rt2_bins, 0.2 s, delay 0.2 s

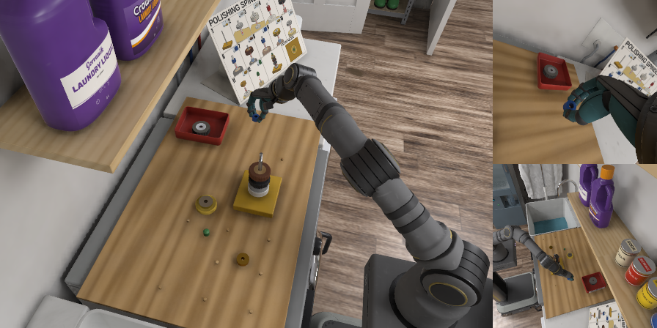R 532 -401 144, 10 11 -99, 75 -66 0, 16, tips 13 27 104, 20 55 105, 6 55 105. Base. Camera 391 407 902, 13 -63 -76, -97 -23 3

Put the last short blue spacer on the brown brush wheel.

0 118 166 141 128 128 151 254 128 129 128 128 126 128 129 127 128 128 128 128
